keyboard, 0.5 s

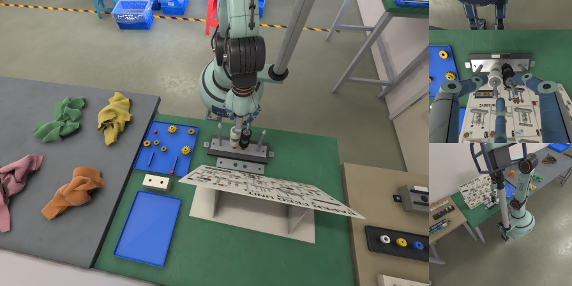R 70 541 372, 4 100 -1, 76 -4 -65, 50, tips 0 -33 146, 28 16 146, -29 16 147. Base. Camera 1484, -2 88 48, 100 3 0

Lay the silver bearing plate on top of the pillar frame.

> d14 r38 s14 e1 j1
